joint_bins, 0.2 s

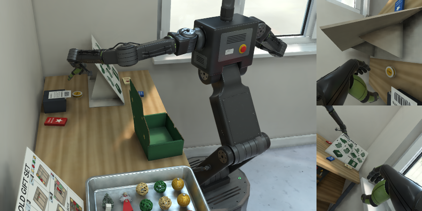R joints 5 56 -16 133 82 -37 -24, 373 -110 992, 29 49 -82, 41 71 57, 46, tips 15 16 125, 21 77 125, 4 77 125, -13 78 122, -27 80 109. L joints 103 96 -117 66 143 -51 -122, 410 667 958, 49 32 -81, -55 84 0, 69, tips 15 -6 125, 21 -90 126, 4 -92 125, -12 -93 122, -27 -92 108. Torso joints 442. Base. Camera -1290 1166 1791, 74 -45 -51, -50 -86 2

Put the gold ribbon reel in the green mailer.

128 128 128 128 128 128 128 123 128 128 128 128 128 128 128 128 128 128 128 128 128 128 128 123 118 120 124 143 137 121 196 128 130 128 128 128 128 128 128 128 128 128 128 128 128 128 128 128 128 128
